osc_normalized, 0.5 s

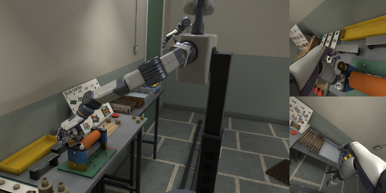R 340 -422 515, 0 0 -100, 100 0 0, 96, tips 15 -12 123, 21 106 124, 4 106 125, -13 107 122, -28 104 102. L 455 640 160, 0 1 -100, -73 -69 0, 48, tips 15 -15 124, 24 -79 126, 6 -79 125, -10 -42 64, -22 -40 57. Base. Camera -241 1412 701, 37 -88 -30, -91 -40 4

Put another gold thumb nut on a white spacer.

[0.000, 0.000, 0.000, 0.000, 0.000, 0.000, -1.00, 0.000, 0.000, 0.000, 0.000, 0.000, 0.000, 0.000, 0.000, 0.000, 0.000, 0.000, 0.000, 0.000, 0.000, 0.000, 0.002, -0.113, 0.196, 0.001, -0.002, -0.043, 0.01, 0.000, 0.000, 0.000, 0.000, 0.000, 0.000, 0.000, 0.000, 0.000, 0.000, 0.013, 0.011, 0.006, 0.013, 0.011, 0.000, 0.000, 0.000]
